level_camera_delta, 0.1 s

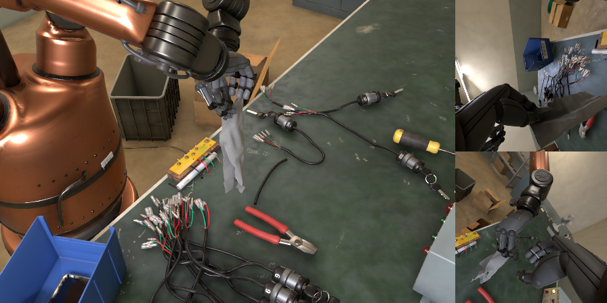R -21 468 625, 5 100 7, 55 -9 83, 24, tips 13 21 104, 18 58 106, 3 58 105, -10 58 102. L -28 537 671, 42 75 -52, 73 7 68, 0, tips 12 -32 105, 15 -44 106, 4 -42 106, -10 -38 102. Camera 755, -3 69 72, 100 5 0

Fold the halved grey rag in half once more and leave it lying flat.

R473507478504509497500t500500500i500500499m500500500r500500500 L500501511501502516500t503479491i502514494m500506497r500500500
